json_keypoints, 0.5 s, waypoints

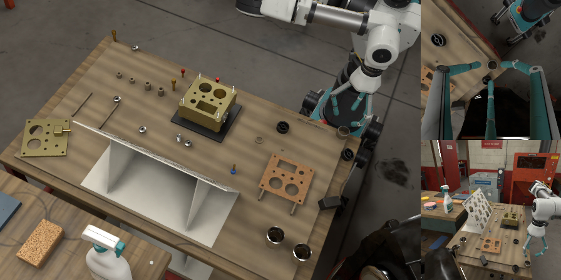R 438 37 113, 0 0 -100, -36 93 0, 54, tips 0 -34 199, 29 17 199, -29 17 199. Base. Camera 1451 65 1250, -51 -24 -83, -51 86 7
{"arm": {"points": [438.0, 37.1, 232.6, 451.2, 2.0, 112.7, 424.1, 71.3, 112.5], "thumb": [0.0, -33.7, 199.3], "index": [29.1, 16.7, 199.1], "middle": [-29.2, 16.7, 199.3]}, "base": [0.0, 0.0, 0.000]}

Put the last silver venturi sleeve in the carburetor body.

{"arm": {"points": [439.7, 47.6, 174.7, 457.3, 10.7, 54.7, 422.4, 84.6, 54.7], "thumb": [0.0, -37.2, 199.3], "index": [32.5, 18.9, 199.1], "middle": [-31.6, 18.9, 199.3]}, "base": [0.0, -0.2, 0.000]}
